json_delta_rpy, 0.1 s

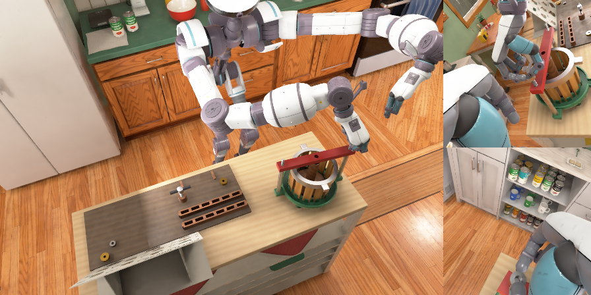R 823 191 280, -24 22 -95, 97 4 -23, 7, tips 24 38 133, 27 75 135, 9 56 79. L 793 366 357, 0 0 -100, -46 89 0, 23, tips 22 -28 153, 22 -88 155, 9 -54 92. Base. Camera 1396 -500 1252, -60 18 -78, 36 93 -6

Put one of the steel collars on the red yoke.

{"right": {"position": {"x": -0.1, "y": 0.1, "z": -2.9}, "grip": 0.00}}
